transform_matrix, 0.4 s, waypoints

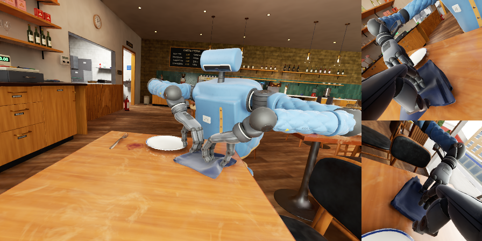R 530 160 43, 1 -1 -100, -12 99 -1, 41, tips 17 18 124, 26 75 125, 6 75 124, -15 76 121. L 504 270 21, 3 -14 -99, -17 97 -14, 30, tips 17 -23 124, 25 -68 125, 6 -69 125, -15 -69 121. Camera 991 597 279, -66 -72 -21, -75 66 7
right matrix: -0.993 -0.115 0.009 0.530 -0.116 0.993 -0.008 0.160 -0.008 -0.009 -1.000 0.043; gripper: 0.041; thumb: 0.017 0.018 0.124; index: 0.026 0.075 0.125; middle: 0.006 0.075 0.124; ring: -0.015 0.076 0.121
left matrix: -0.985 -0.170 0.027 0.504 -0.172 0.975 -0.141 0.270 -0.002 -0.144 -0.990 0.021; gripper: 0.030; thumb: 0.017 -0.023 0.124; index: 0.025 -0.068 0.125; middle: 0.006 -0.069 0.125; ring: -0.015 -0.069 0.121

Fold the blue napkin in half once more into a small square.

right matrix: -0.993 -0.115 0.009 0.530 -0.115 0.993 -0.008 0.160 -0.008 -0.009 -1.000 0.043; gripper: 0.040
left matrix: -0.985 -0.168 0.035 0.503 -0.171 0.966 -0.196 0.272 -0.001 -0.199 -0.980 0.019; gripper: 0.015; thumb: 0.016 -0.029 0.124; index: 0.024 -0.058 0.125; middle: 0.006 -0.061 0.125; ring: -0.014 -0.061 0.121
